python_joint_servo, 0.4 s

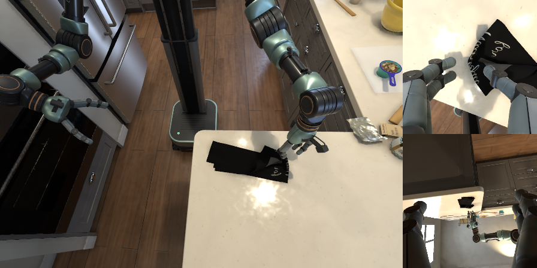R joints 26 20 81 66 -104 -164, 546 -201 1075, 1 72 -69, -100 6 5, 126, tips 0 -75 145, 12 74 147, -12 74 147. L joints 35 29 56 26 -85 103, 601 488 973, 17 0 -99, 46 -88 8, 41, tips 0 29 146, 12 -28 147, -12 -28 147. Torso joints 875. Camera 859 242 1586, -47 -11 -88, -6 99 -9
right.servo_j([0.462, 0.341, 1.418, 1.157, -1.813, -2.865])
right.gripper.move(0.126)
right.move_thumb(0.000, -0.075, 0.145)
right.move_index(0.012, 0.074, 0.147)
right.move_middle(-0.012, 0.074, 0.147)
left.servo_j([0.609, 0.498, 0.979, 0.446, -1.476, 1.790])
left.gripper.move(0.041)
left.move_thumb(0.000, 0.029, 0.146)
left.move_index(0.012, -0.028, 0.147)
left.move_middle(-0.012, -0.028, 0.147)
torso.move(0.875)

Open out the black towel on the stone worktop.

right.move_thumb(0.000, -0.076, 0.145)
left.servo_j([0.495, 0.538, 1.269, 0.508, -1.569, 1.757])
left.gripper.move(0.045)
left.move_thumb(0.000, 0.032, 0.145)
left.move_index(0.012, -0.031, 0.147)
left.move_middle(-0.012, -0.030, 0.146)
